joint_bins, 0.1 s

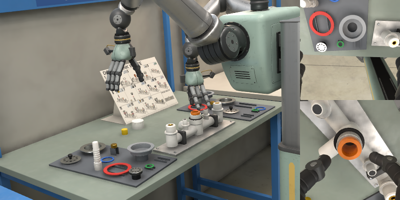R joints 111 12 -108 122 -68 10 50, 377 -10 150, 0 0 -100, -85 52 0, 53, tips 0 -36 145, 23 101 131, 0 35 146, -23 100 132. L joints -14 137 23 124 -62 38 -121, 423 330 315, 0 0 -100, 0 -100 0, 126, tips 0 76 145, 23 -74 147, 0 -74 147, -23 -74 147. Torso joints 780. Base. Camera -712 1384 641, 67 -69 -25, -73 -68 -9

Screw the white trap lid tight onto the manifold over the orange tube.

130 129 130 129 127 131 128 110 128 128 128 128 128 128 128 128 128 128 129 127 128 128 128 128 128 128 128 255 128 128 128 128 128 128 128 128 128 128 128 128 128 128 128 128
